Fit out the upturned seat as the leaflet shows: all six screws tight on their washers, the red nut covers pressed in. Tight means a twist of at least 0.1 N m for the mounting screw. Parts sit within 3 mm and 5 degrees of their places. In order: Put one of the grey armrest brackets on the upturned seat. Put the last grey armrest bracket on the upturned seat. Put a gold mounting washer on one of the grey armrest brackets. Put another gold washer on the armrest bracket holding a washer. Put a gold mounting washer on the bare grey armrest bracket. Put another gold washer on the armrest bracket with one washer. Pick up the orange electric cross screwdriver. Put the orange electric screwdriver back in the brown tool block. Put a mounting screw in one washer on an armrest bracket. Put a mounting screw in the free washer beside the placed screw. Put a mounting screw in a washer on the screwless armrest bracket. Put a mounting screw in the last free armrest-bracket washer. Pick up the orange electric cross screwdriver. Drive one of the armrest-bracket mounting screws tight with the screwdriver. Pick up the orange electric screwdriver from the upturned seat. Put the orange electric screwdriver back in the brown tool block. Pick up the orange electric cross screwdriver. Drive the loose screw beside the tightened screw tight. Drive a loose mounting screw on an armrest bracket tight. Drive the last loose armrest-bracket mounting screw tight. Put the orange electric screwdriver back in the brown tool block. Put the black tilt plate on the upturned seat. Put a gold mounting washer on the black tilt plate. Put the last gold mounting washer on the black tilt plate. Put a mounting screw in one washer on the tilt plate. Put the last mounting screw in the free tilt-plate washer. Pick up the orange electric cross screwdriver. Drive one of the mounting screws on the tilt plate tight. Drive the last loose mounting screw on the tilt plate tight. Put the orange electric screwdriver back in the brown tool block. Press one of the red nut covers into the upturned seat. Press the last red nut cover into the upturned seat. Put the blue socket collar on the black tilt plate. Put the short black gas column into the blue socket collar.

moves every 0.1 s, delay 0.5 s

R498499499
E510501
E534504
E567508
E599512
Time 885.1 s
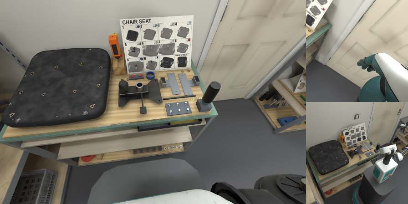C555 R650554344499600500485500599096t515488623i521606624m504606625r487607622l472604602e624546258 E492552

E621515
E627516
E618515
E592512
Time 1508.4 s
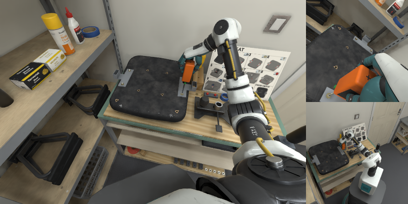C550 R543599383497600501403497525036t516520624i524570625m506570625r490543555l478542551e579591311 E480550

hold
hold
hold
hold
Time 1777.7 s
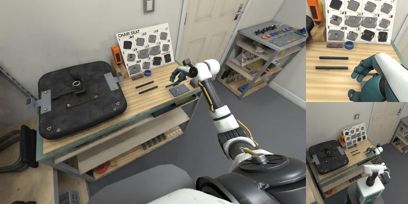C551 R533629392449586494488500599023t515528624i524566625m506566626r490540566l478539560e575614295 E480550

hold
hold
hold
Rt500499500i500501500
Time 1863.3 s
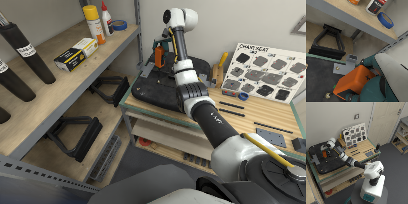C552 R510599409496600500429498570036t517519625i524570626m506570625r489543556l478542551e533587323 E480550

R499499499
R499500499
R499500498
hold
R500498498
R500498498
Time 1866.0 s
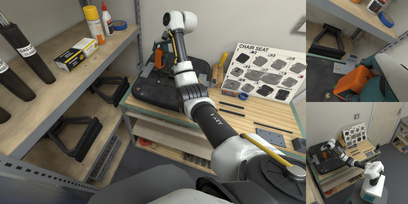C552 R510601410496600500429497570035t517519624i524570626m506570625r489543556l478542551e533588323 E480550

R500498498
hold
R500499498
hold
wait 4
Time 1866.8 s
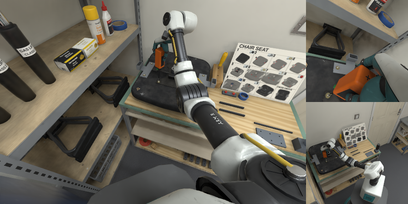C552 R510601410496600500429497570035t517519625i524570626m506570625r489543556l478542551e533588322 E480550

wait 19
R499498498
hold
hold
hold
hold
hold
hold
hold
hold
hold
hold
hold
R499499498
hold
hold
R500499499
hold
hold
hold
hold
R499500498
hold
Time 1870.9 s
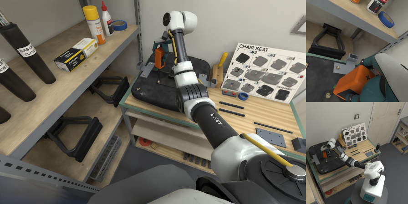C552 R510601410496600500429497570035t516519624i524570626m506570625r489543556l478542551e533588322 E480550

hold
R499500499
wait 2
R499500498500501500500
Rt503535488i499484495m499484494
hold
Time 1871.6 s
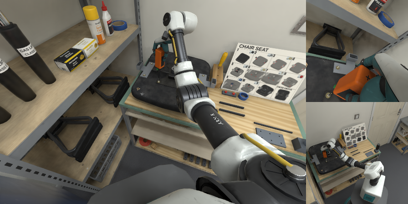C552 R510601410496600500429497570035t516519624i524570626m506570625r489543556l478542551e533588323 E480550

R499500499
hold
hold
R499500498
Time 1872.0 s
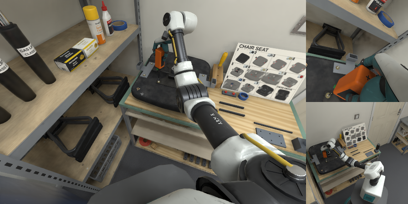C552 R510601410496600500429497570035t516519624i524570626m506570625r489543556l478542551e533588323 E480550

hold
hold
hold
R499500498
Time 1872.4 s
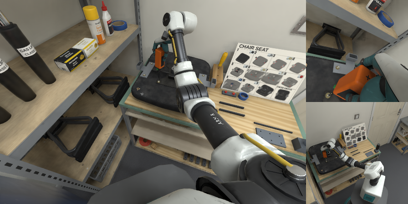C552 R510602410496600500429497571035t516520624i525570625m506570625r489543556l478542551e533588323 E480550

hold
hold
hold
hold
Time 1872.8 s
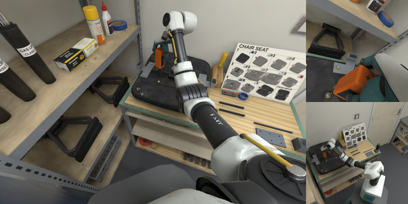C552 R510602410496600500429497570035t516520624i525570625m506570625r489543556l478542551e533588323 E480550

hold
hold
hold
Rt504535489i498484496m499484494
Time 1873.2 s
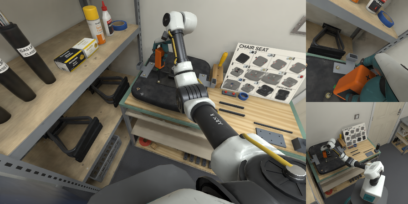C552 R510602410496600500429497570035t516520624i525570625m506570625r489543556l478542551e533588322 E480550

hold
R499500499500501500500
hold
hold
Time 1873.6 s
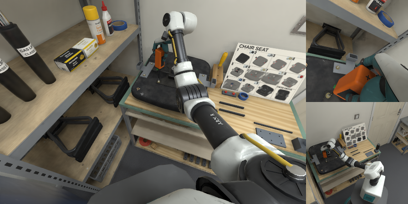C552 R510602410496600500429497570035t516520624i525570625m506570625r489543556l478542551e533588322 E480550

R499500498
hold
hold
hold
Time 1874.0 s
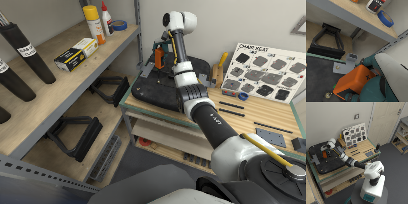C552 R510602410496600500430497571035t517520624i525571625m506570625r489543556l478542551e532588322 E480550

hold
R500500498
hold
hold
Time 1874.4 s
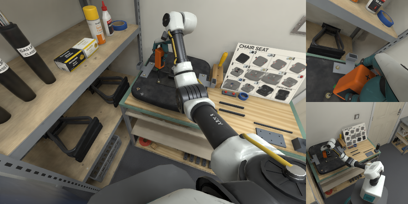C552 R510602410497600500430497571035t517520624i525571625m506570625r489543556l478542551e532589322 E480550

R499501499
hold
hold
hold
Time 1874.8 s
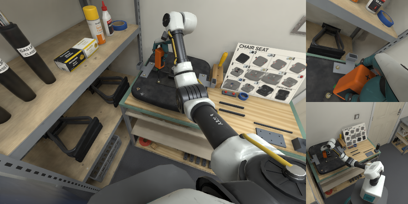C552 R510602410496600500430497571035t517520624i525571625m506570625r489543556l478542551e532589322 E480550

R499500498
hold
hold
R499500498500501500500
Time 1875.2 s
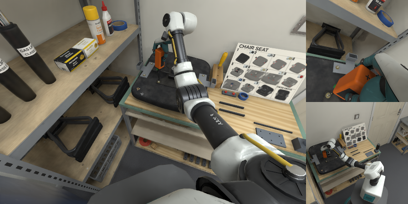C552 R510602410496600501430497571035t517520624i525571625m506570625r489543556l478542551e533589322 E480550

hold
hold
hold
hold
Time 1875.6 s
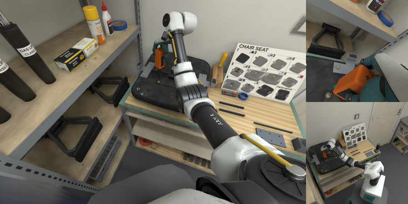C552 R510602410496600500430497571035t517520624i525571625m506570625r489543556l478542551e533589322 E480550

hold
hold
hold
Rt502535488
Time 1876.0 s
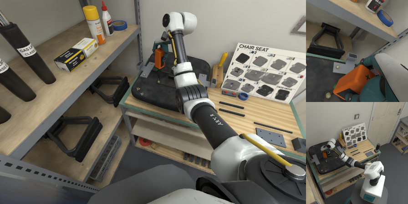C552 R510602410496600500430497572035t517520624i525571625m506570625r489543556l478542551e532589322 E480550

R499499499
hold
hold
hold
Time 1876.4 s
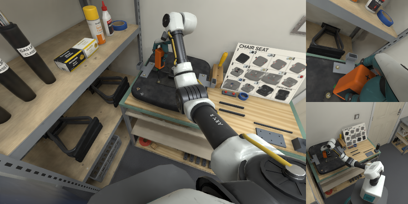C552 R510602410496600500430497572035t517520624i525571625m506570625r489543556l478542551e532589322 E480550

hold
hold
R499500498
hold
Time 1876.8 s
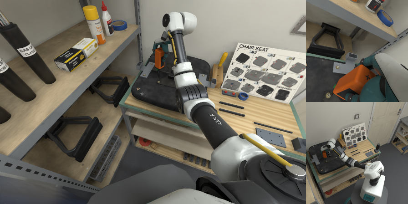C552 R510602410496600500430497572035t517520624i525571625m506570625r489543556l478542551e532589322 E480550

hold
hold
hold
hold
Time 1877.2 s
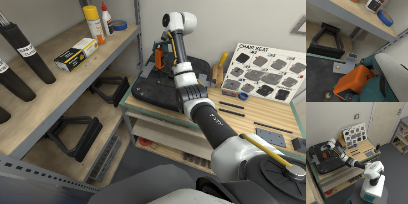C552 R510602410496600500430497572035t517520624i525571626m506570625r489543556l478542551e532589322 E480550

hold
hold
hold
hold
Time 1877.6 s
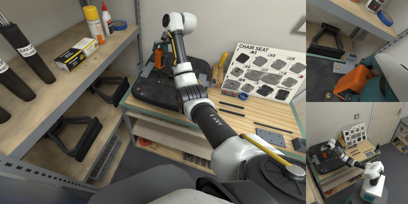C552 R510602410496600501430497572035t517520624i525571626m506570625r489543556l478542551e532589322 E480550

hold
hold
hold
Rt501534488
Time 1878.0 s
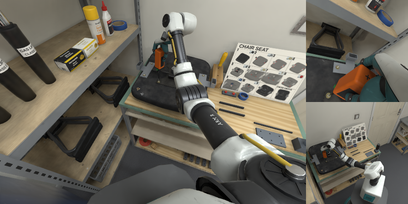C552 R510602410496600500430497572035t517520624i525571626m506570625r489543556l478542551e532589322 E480550

hold
hold
hold
hold
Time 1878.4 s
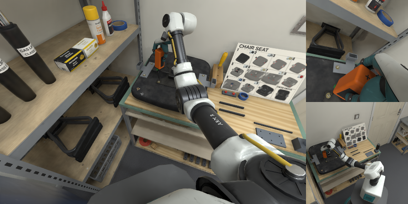C552 R510602410496600500430497572035t517520624i525571626m506570625r489543556l478542551e532589322 E480550

hold
hold
hold
hold
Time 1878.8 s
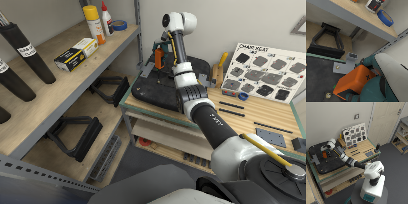C552 R510602410496600500430497572035t516520624i525571625m506570625r489543556l478542551e532589322 E480550

hold
hold
hold
hold
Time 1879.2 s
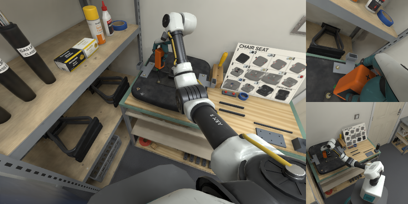C552 R510602410496600500430497572035t516520624i525571625m506570625r489543556l478542551e532589322 E480550

hold
hold
hold
hold
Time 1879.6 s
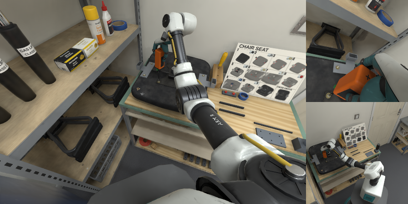C552 R510602410496600500430497572035t516520624i525571625m506570625r489543556l478542551e532589322 E480550

hold
hold
hold
hold
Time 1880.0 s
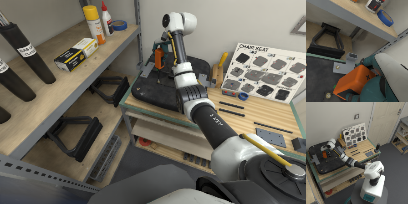C552 R510602410496600500430497572035t516520624i525571625m506570625r489543556l478542551e532589322 E480550

Rt503534489i497483495
hold
hold
R500499499
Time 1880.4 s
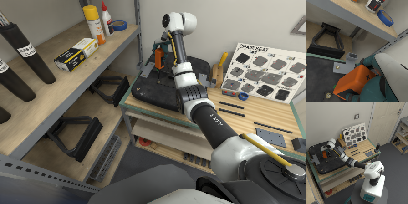C552 R510602410496600500430497572035t516520624i525571625m506570625r489543556l478542551e532589322 E480550

hold
hold
hold
hold
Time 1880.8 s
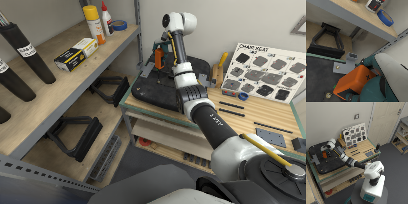C552 R510602410496600500430497572035t517520624i524571625m506570625r489543556l478542551e532589322 E480550

hold
hold
hold
hold
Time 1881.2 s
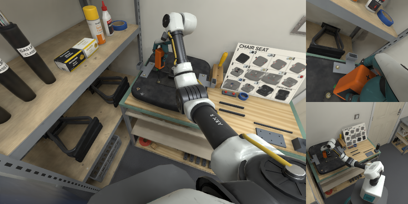C552 R510602410496600500430497572035t517520624i523571625m506570625r489543556l478542551e532589322 E480550

hold
hold
hold
hold
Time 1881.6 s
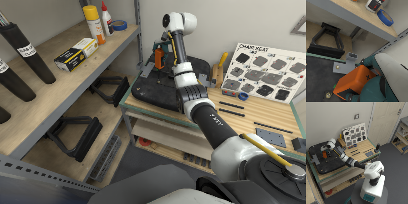C552 R510602410496600500430497572035t517520624i523571625m506570625r489543556l478542551e533589322 E480550

hold
hold
hold
hold
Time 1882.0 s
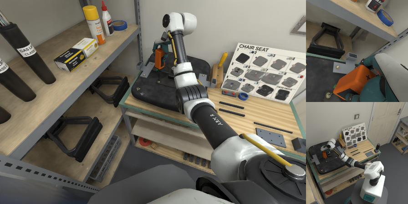C552 R510602410496600500430497572035t517520624i523571625m506570625r489543556l478542551e533589322 E480550

hold
hold
hold
hold
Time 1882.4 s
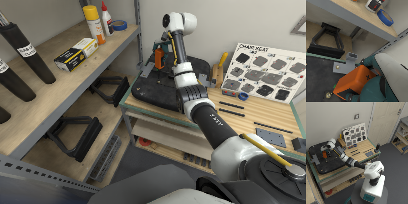C552 R510602410496600500430497572035t517520624i523571625m506570625r489543556l478542551e533589322 E480550

hold
R499498498
Rt501534489
hold
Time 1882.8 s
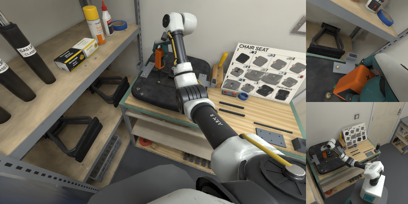C552 R510602410496600500430497572035t517520624i523571625m506570625r489543556l478542551e533589322 E480550

hold
hold
hold
hold
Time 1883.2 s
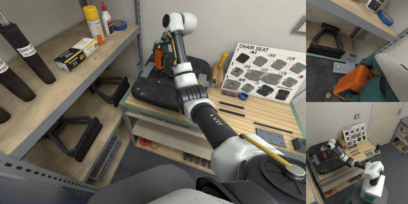C552 R510602410496600500430497572035t517520624i523571625m506570625r489543556l478542551e533589322 E480550

hold
R500499499
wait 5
R499499498
hold
hold
hold
hold
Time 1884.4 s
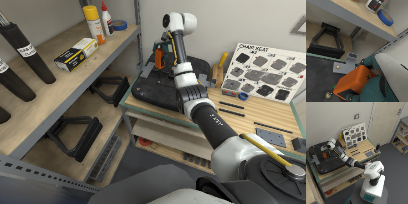C552 R510602410496600500430497572035t516520624i523571625m505570625r489543556l478542551e533589322 E480550

hold
R499500499
hold
hold
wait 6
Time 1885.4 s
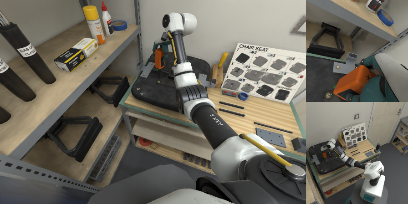C552 R510602410496600501430497572035t516520624i523571625m505570625r489543556l478542551e532589322 E480550

hold
hold
hold
hold
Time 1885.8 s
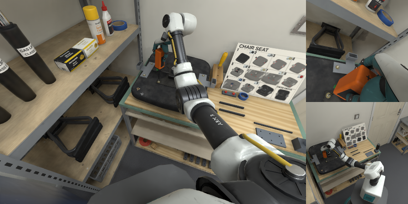C552 R510602410496600500430497572035t516520624i523571625m505570625r489543556l478542551e532589322 E480550

hold
hold
hold
hold
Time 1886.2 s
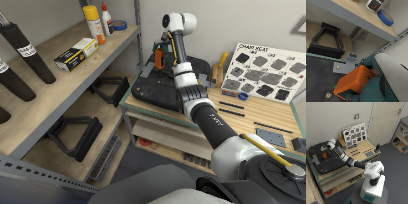C552 R510603410496600500430497572035t516520624i523571625m505570625r489543556l478542551e532589322 E480550

hold
hold
hold
hold
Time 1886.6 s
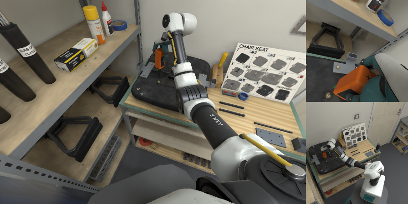C552 R510603410496600500430497572035t516520624i523571625m505570625r489543556l478542551e532589322 E480550

hold
hold
hold
hold
